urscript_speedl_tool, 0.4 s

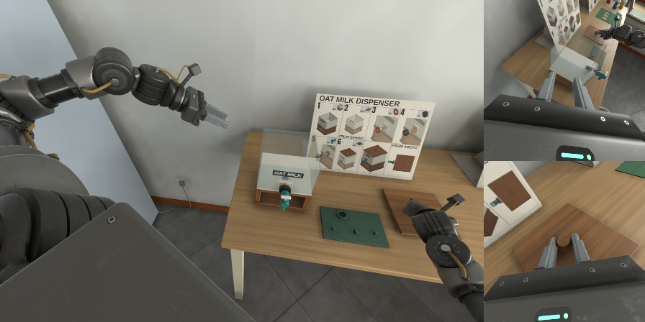R 613 617 388, 57 55 61, 73 0 -68, 29. L -54 349 520, 80 58 15, 18 0 -98, 34. Base. Camera 653, 0 71 71, 100 0 0

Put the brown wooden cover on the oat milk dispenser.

speedl(in_tool([0.034, -0.006, -0.026, 0.02, 0.00, -0.01]), a=5) # right
rq_move(254) # right
speedl(in_tool([0.000, 0.000, 0.000, 0.00, 0.00, 0.00]), a=5) # left
rq_move(176) # left
set_base([0.000, 0.000, 0.000])
